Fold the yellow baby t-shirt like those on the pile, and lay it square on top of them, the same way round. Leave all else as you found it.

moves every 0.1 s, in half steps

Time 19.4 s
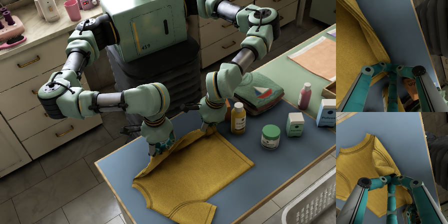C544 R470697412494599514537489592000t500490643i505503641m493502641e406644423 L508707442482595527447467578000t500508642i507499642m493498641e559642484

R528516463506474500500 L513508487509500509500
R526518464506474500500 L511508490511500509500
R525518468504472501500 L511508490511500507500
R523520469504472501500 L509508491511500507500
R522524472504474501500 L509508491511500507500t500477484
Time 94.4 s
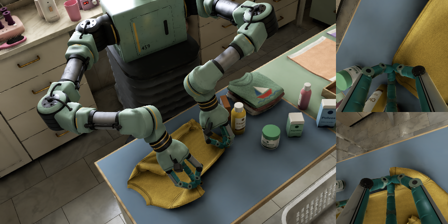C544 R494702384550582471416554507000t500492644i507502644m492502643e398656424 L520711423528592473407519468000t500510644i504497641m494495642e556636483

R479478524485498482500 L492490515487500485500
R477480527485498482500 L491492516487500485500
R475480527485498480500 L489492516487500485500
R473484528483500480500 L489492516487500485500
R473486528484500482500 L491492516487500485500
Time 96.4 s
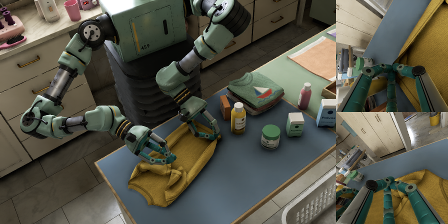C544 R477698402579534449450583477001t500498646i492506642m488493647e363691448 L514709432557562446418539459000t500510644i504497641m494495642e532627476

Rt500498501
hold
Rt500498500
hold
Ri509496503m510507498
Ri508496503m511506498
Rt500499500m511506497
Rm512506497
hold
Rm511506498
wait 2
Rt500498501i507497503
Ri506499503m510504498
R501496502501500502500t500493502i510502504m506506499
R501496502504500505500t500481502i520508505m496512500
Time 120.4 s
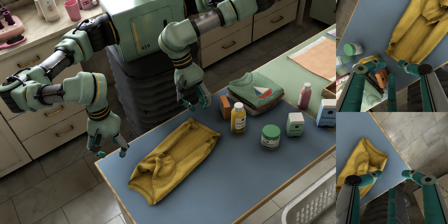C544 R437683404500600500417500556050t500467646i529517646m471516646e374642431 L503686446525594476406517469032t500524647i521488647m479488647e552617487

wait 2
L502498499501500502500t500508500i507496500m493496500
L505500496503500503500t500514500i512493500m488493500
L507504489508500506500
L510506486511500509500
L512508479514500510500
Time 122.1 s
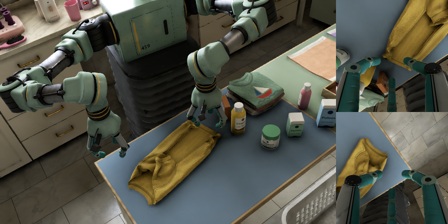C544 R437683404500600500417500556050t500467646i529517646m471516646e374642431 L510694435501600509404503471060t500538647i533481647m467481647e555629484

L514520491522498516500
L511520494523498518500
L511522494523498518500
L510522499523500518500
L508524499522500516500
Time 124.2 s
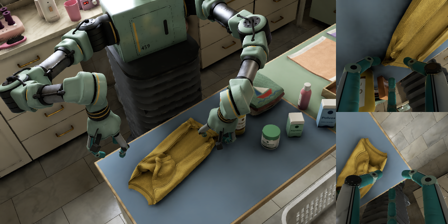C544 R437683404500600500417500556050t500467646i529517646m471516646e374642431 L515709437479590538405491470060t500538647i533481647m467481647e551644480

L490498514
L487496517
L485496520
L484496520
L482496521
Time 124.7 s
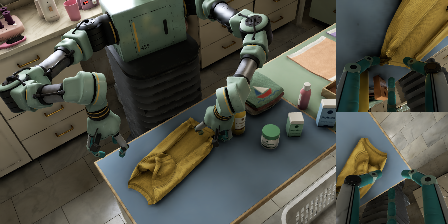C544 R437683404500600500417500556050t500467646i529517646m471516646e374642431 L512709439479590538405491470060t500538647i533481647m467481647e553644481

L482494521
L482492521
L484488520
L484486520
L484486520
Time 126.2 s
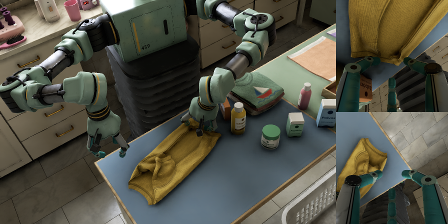C544 R437683404500600500417500556050t500467646i529517646m471516646e374642431 L501708450479590538405491470060t500538647i533481647m467481647e556645483

L489508516
L492506513
L495504510
hold
L499500504
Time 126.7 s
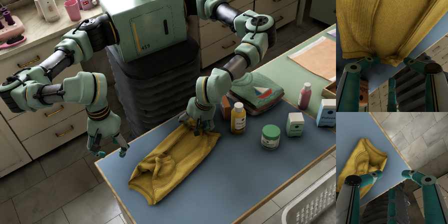C544 R437683404500600500417500556050t500467646i529517646m471516646e374642431 L499709452479590538405491470060t500538647i533481647m467481647e556646483

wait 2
L499496503
L499492504
R503498501 L499486504
R504500501500498500500 L501478504
R506500498 L501472504
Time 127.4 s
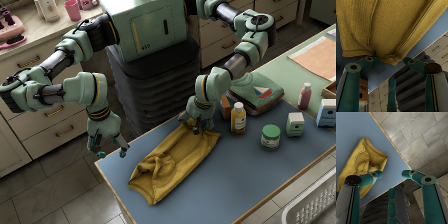C544 R437684404500600500417500556050t500467646i529517646m471516646e374642431 L499707452479590538405491470060t500538647i533481647m467481647e556646483

R509502497500496500500 L501464502
R511504494500496500500 L501458502
R513506494500496500500 L501450502
R513506494500496500500 L501446504500498500500
R513506494500494500500 L504442505497496497500
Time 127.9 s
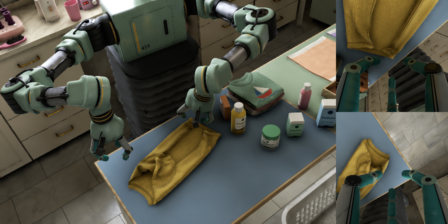C544 R439685402500600500416500554050t500467646i529517646m471516646e376643430 L499699452479590538405491469060t500538647i533481647m467481647e556640483

R515506493 L507438508494492496500e507470508
R514508491500494500500 L513436515494490494500e516466516
R516510490498494501500 L521434518491488492500
R516510490498494501500 L529434524491488492500
R516510490498494501500 L536434526491486492500
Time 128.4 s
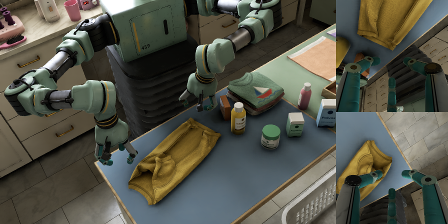C544 R442687400500600500413500550050t500467646i529517646m471516646e379643429 L502686454481593532407493463060t500538647i533481647m467481647e560633487

R514510491499494498500 L542438530491486492500
R514510491499492498500 L544440532491486492500
R514510491500492500500 L547444533491488492500
R515510493500492500500 L549450532493488492500
R515512493500494500500 L551456532493488492500
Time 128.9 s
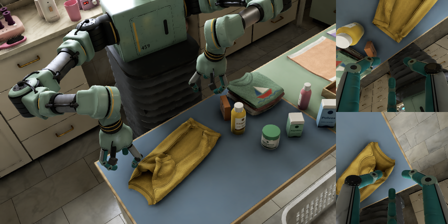C544 R445690398500600500411500546050t500467646i529517646m471516646e382645428 L511675459483595524411496455060t500538647i533481647m467481647e568624496

R513512494500494500500 L550462530493488492500
R513512494500494500500 L551464527491488492500
R512512492498494501500 L554468528491488492500
R512512492498494501500 L556468530491488492500
R513512494498494501500 L559472531493486492500
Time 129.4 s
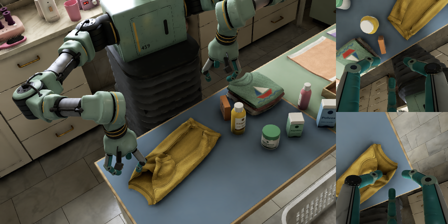C544 R447693396500600500409500542050t500467646i529517646m471516646e385646427 L522669465487598517415498447060t500538647i533481647m467481647e575619506

R513512494500494500500 L561472530493486492500
R513514494500494500500 L563474530492486490500
R511514494500494500500 L565474529491488491500
R511514494500492500500 L565476531491488491500
R509514495 L567478530491488492500
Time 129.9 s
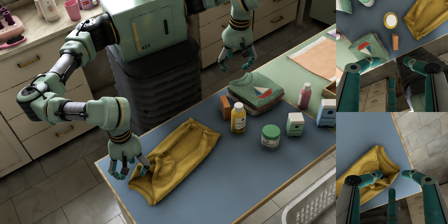C544 R449696394500600500407500538050t500467646i529517646m471516646e387647426 L535664470491599511420499440060t500538647i533481647m467481647e582616518

R509514495500494500500 L567480530491488492500
R509514495499494498500 L566482528491488492500
R509514495499492498500 L566484528491488492500
R509514495 L566486528493488492500
R509516497500494500500 L566488528493486492500
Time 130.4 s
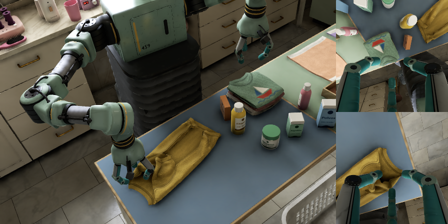C544 R451700393500600500406500534050t500467646i529517646m471516646e389649425 L549661475496600504426500433060t500538647i533481647m467481647e588614530

R509518497500494500500 L566488526492486490500
R509518495498492501500 L564488527491488492500
R507516496 L565488525494492494500
R507516496498494501500 L565490523
R508516497500494500500 L564490521
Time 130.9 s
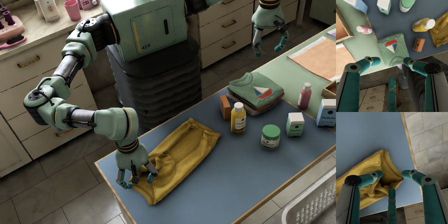C544 R453704392500600500404500529050t500467646i529517646m471516646e391651425 L562660480500600500430499428060t500538647i533481647m467481647e591615542

R507518496500494500500 L562492521
R505518496500494500500 L561492520
R503516497500494500500 L557494519
R504514499500494500500 L552494516
R504512499 L547494514
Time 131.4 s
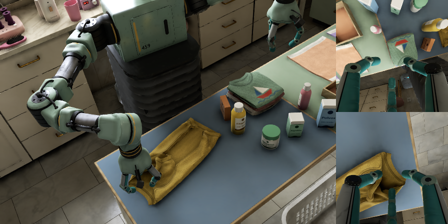C544 R454708391500600500403500525050t500467646i529517646m471516646e392653425 L574659483500600500430500429060t500538647i533481647m467481647e593616549

R502510499500496500500 L540496512
R502508499 L533496510
R500506500 L524498509
R500504500500498500500 L517496507
L509498503
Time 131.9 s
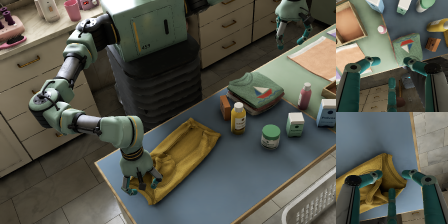C544 R455709390500600500403500524050t500467646i529517646m471516646e393654424 L580658485500600500430500428060t500538647i533481647m467481647e594616552

hold
R499498503 L501498502
hold
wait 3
R496498501
hold
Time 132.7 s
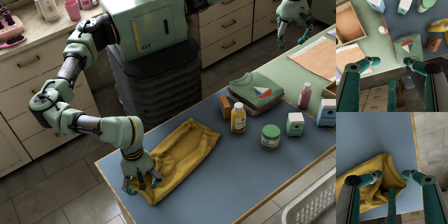C544 R455710390500600500403500523050t500467646i529517646m471516646e393654424 L581659485500600500430500428060t500538647i533481647m467481647e594616552

hold
hold
R498500501
R498504501
R498510501
R499514503
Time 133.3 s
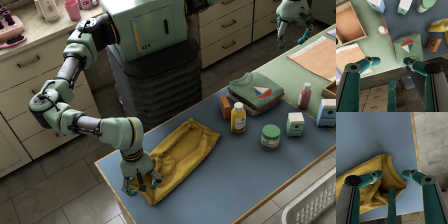C544 R455711390500600500403500523050t500467646i529517646m471516646e393655424 L581659485500600500430500428060t500538647i533481647m467481647e594616552

R499516503
R499516503
R498518501
R498518501
R498518501
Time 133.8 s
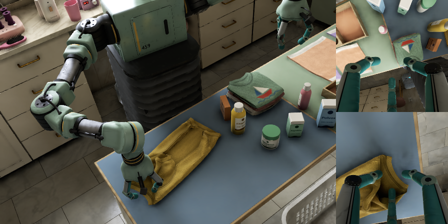C544 R455715390500600500403500523050t500467646i529517646m471516646e393657425 L581659485500600500430500428060t500538647i533481647m467481647e594616552

R498516501
R498514501
R498512501
hold
hold
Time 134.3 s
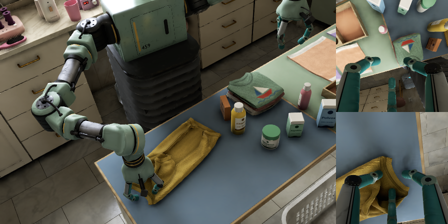C544 R455717390500600500403500523050t500468646i529517646m472517646e393658425 L581658485500600500430500428060t500538647i533481647m467481647e594616552

R496506501500500500500t500499501
hold
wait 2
R497506503t500502500i497498499m503498499
Rt500509497i489493496m511493496
Rt500515495i481489493m518489493
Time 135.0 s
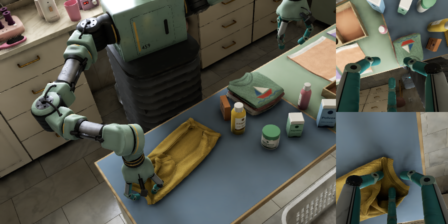C544 R455717390501600500403501523036t500473645i522513644m478513644e393659425 L581659485500600500430500428060t500538647i533481647m467481647e594616552

R497504503t500516495i481489492m518489492
Rt500509498i490494496m510494496
Rt500502501i499499501m502499501
Rt500498503i504502505m496502505
R499498503t500497503i505503504m495503504
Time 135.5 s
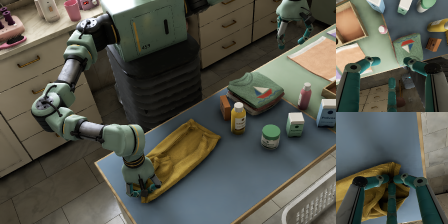C544 R455717390500600500403500523013t500484643i512507642m488507642e393659425 L581658485500600500430500428060t500538647i533481647m467481647e594616552

Rt500494503i507504504m493504504
Rt500490503i510506503m490506503
Rt500489503i510506503m490506503
R501502502t500488503
Rt500489503
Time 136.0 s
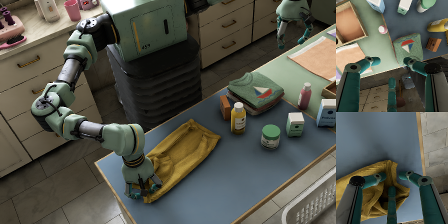C544 R455717390500600500403500523036t500476645i523513646m477513646e393659425 L581658485500600500430500428060t500538647i533481647m467481647e594616552

Rt500499501i496498499m504498499
R501504504t500508499i487493496m511494496
Rt500514496i481489491m518490492
Rt500513495i483490491m516491492
Rt500506498i493496497m507496497
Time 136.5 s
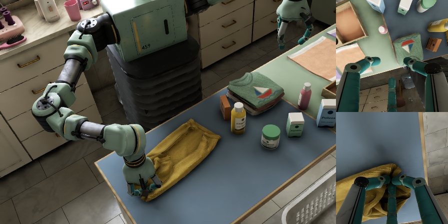C544 R455718390500600500403500523001t500489641i506503639m493504639e393659425 L581659485500600500430500428060t500538647i533481647m467481647e594616552

Rt500499502i502501503m498501503
Rt500497503i504503504
Rt500494503i507504504m494504504
R499498503t500490504i510506504m490506504
Rt500490504i510506504m490506504
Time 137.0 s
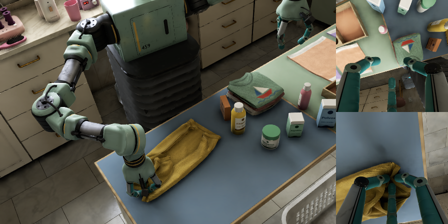C544 R455717390500600500403500523018t500484644i515509645m485509645e393659425 L581658485500600500430500428060t500538647i533481647m467481647e594616552

Rt500490504
Rt500491503
R501502502t500499501i496498499m503498499
R501504504t500506498i488493495m511494495
Rt500512495i482489490m518490491
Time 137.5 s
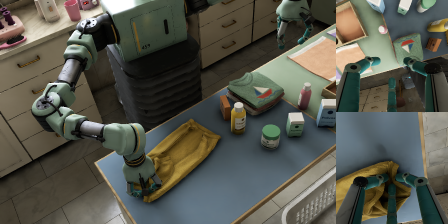C544 R455717391500600500403500523013t500484644i512507644m488507643e393659425 L581659485500600500430500428060t500538647i533481647m467481647e594616552

Rt500512495i484490491m516491491
Rt500505499i493496497m507496497
Rt500500501i498500501m501500501
Rt500503499i495498498m505498498
Rt500503500i496498499m504499499
R499500503t500507497i490495494m509496495
R501500504t500509496i488494493m511495493
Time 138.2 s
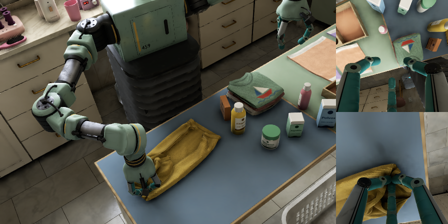C544 R456717391500600500403500523000t500490643i507504642m494503642e393659425 L581659485500600500430500428060t500538647i533481647m467481647e594616552

Rt500509496m511494493
R501500504i488493492
Rm511495494
R499500504t500509496
R499500504
R499500504i487492492m510495493
R499500504m511494493
hold
Rt500509495i486491491
hold
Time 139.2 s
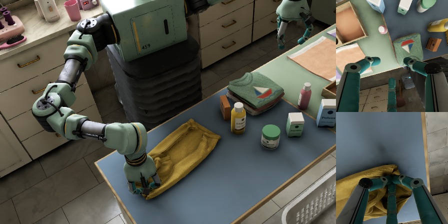C544 R456717391500600500403500523000t500492643i507504643m495502642e394659425 L581659485500600500430500428060t500538647i533481647m467481647e594616552

hold
Rt500510495
Rm512494492
hold
Ri486492491
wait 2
R499496503t500510495m513494492
R499492503499500503500i486492490
R501482504497500503500
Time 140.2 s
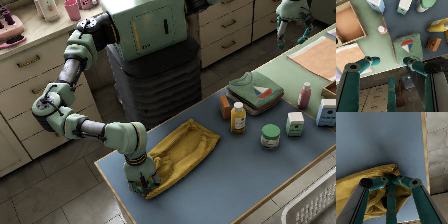C544 R456717391500600500403500523000t500493644i506504644m495502643e394659425 L581659485500600500430500428060t500538647i533481647m467481647e594616552

R502474506495500504500i486491490
R504464507494500506500m514493491
R506458511492500507500t500510494
R510454511491500509500
R511454513491500509500
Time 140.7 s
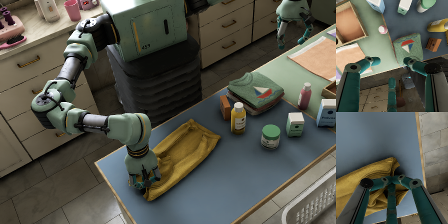C544 R457711392496600495403497523000t500493644i506504644m495502643e395654424 L581658485500600500430500428060t500538647i533481647m467481647e594616552

R511452513491500509500e523472494
R511452515491500509500e524472496
R514454516491500509500
R517456520491500509500
R518458521491500509500
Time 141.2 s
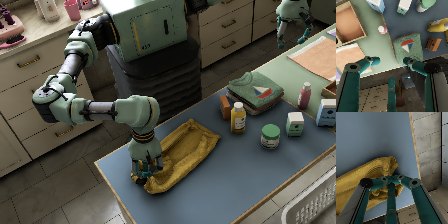C544 R460702395489599489403492524000t500493644i506504644m495502643e399648423 L581659485500600500430500428060t500538647i533481647m467481647e594616552

R521458525491502509500
R523458526489502510500i485491490
R525460530489500512500
R527462531489500510500
R528466533491500509500t500511494
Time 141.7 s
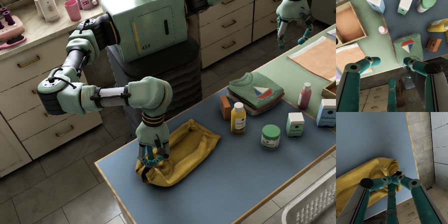C544 R464694400482597481404487525000t500493644i505502644m495502643e406640423 L581659485500600500430500428060t500538647i533481647m467481647e594616552

R530470532491500509500
R530474532491500509500e550462504
R530478532491500509500t500500503i500500503m499501504
R530480532491500509500m499501503
R530482534491500509500t500502501i498499501m501500502
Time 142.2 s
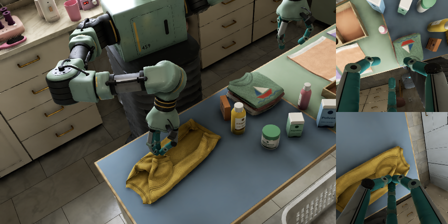C544 R471689406476594475405482526001t500491647i507504647m493503646e414633424 L581659485500600500430500428060t500538647i533481647m467481647e594616552

R531484536491500509500t500504498i496498497m504499498
R530486534491500509500t500505497i494497496m506498497e553468512
R520490523
R509492514
hold
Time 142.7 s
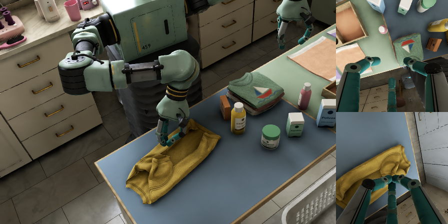C544 R476687411470591470406478527000t500492647i506504647m494504646e423628426 L581659485500600500430500428060t500538647i533481647m467481647e594616552

hold
hold
R495498497t500501499i497498498m502499498
R492498494501500497500t500487501i510505501m490506501
R484500491503500497500t500476501i525514501m475515501
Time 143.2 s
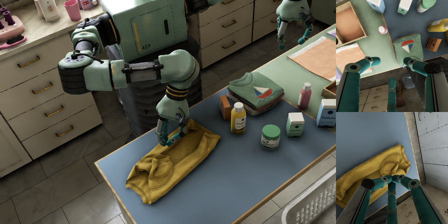C544 R476687411470591470406478527003t500489647i508504647m492504646e423628426 L581659485500600500430500428060t500538647i533481647m467481647e594616552

R478502486504500494500t500467500i530518500m470518501
R473504482506500494500
R469506477508500491500m488507499
R466508475509500491500
R464510474509502491500i502501500
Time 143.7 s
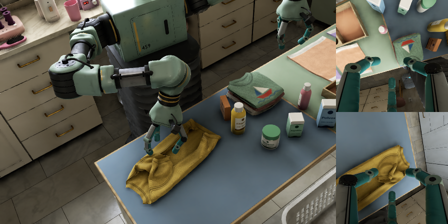C544 R471688407475593474405482526070t500457647i537522647m463522647e415630425 L581659485500600500430500428060t500538647i533481647m467481647e594616552

R464510474509500491500
R464512474509500491500
R466512475509500491500
R468514475509500491500
R469516477509502491500
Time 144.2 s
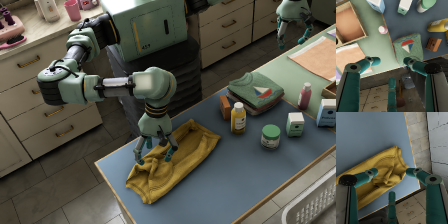C544 R465691402481596481404486526072t500456647i538522647m462522647e406634424 L581659485500600500430500428060t500538647i533481647m467481647e594616552

R469518477509502491500
R472518478507502489500
R472520478507500489500
R472522480509500489500
R472522480509500491500
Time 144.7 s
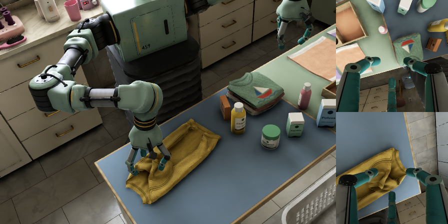C544 R460695397487598487404491526072t500456647i538522647m462522647e399639424 L581659485500600500430500428060t500538647i533481647m467481647e594616552

R474526479509500491500
R474528479509500491500
R475530481509500491500
R475530483509500491500
R478530484508500491500
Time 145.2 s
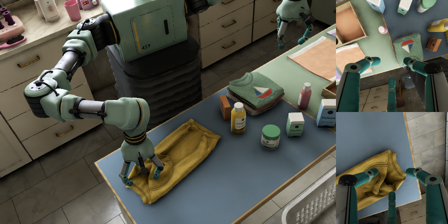C544 R455701393494600494403495525072t500456647i538522647m462522647e394644424 L581659485500600500430500428060t500538647i533481647m467481647e594616552

R480532484508502491500
R482530485508502491500
R484526489506502492500
R487520492504500494500
R491514497
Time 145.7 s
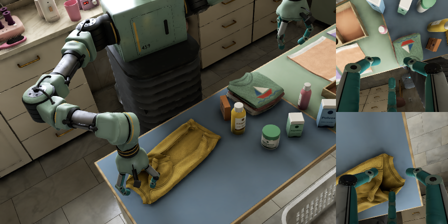C544 R452708390499600499403499526072t500456647i538522647m462522647e390649425 L581659485500600500430500428060t500538647i533481647m467481647e594616552

R495508497503500497500
hold
R498498501
hold
hold
R499500503
